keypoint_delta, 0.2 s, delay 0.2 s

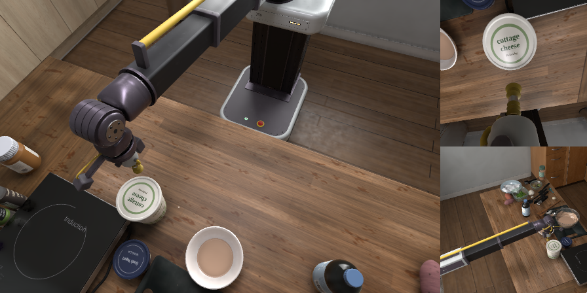R -222 535 233, 0 100 0, -90 0 43, 40. Camera 734, -5 88 47, 100 6 0

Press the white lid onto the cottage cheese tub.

R520476540500500500500500500
